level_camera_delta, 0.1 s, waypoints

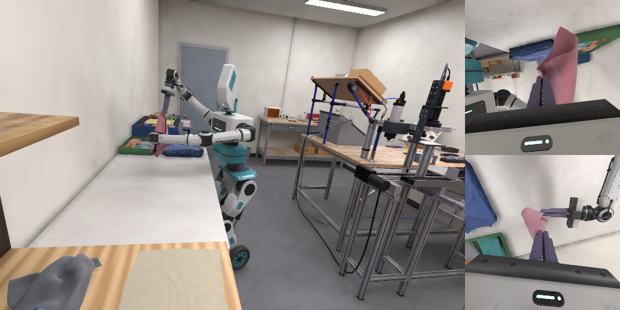R -448 224 1630, -12 98 -17, -15 -19 -97, 3. L -431 416 1593, 0 28 96, -100 0 0, 3. Base. Camera 1455, 3 29 96, 100 -9 0

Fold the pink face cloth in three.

R500500498498509499497 L504498494500499500497 B500500500
